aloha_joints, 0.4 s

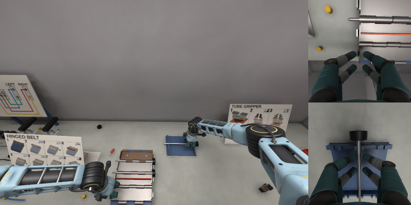R joints 61 43 -100 64 -98 54 36, 493 -317 34, 0 1 -100, -98 18 0, 13, tips 19 -15 131, 19 15 131, -19 15 131, -19 -14 131. L joints 75 51 -122 125 -125 62 -14, 286 173 108, -3 0 -100, -17 -99 1, 14, tips 19 15 131, 19 -15 131, -19 -15 131, -19 15 131. Torso joints 911. Base. Camera 138 -14 770, 74 -12 -66, -16 -99 0
[1.303, 0.892, -2.129, 2.189, -2.189, 1.088, -0.239, 0.13, 0.019, 0.015, 0.131, 0.019, -0.015, 0.131, -0.019, -0.015, 0.131, -0.019, 0.015, 0.131, 1.062, 0.743, -1.753, 1.120, -1.703, 0.935, 0.636, 0.12, 0.019, -0.015, 0.131, 0.019, 0.015, 0.131, -0.019, 0.015, 0.131, -0.019, -0.014, 0.131, 0.911, 0.000, 0.000, 0.000]

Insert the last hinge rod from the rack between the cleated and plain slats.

[1.303, 0.892, -2.129, 2.189, -2.189, 1.088, -0.239, 0.13, 0.019, 0.015, 0.131, 0.019, -0.015, 0.131, -0.019, -0.015, 0.131, -0.019, 0.015, 0.131, 1.055, 0.732, -1.753, 1.104, -1.704, 0.927, 0.633, 0.02, 0.019, -0.010, 0.131, 0.019, 0.009, 0.131, -0.019, 0.009, 0.131, -0.019, -0.011, 0.131, 0.911, 0.000, 0.000, 0.000]
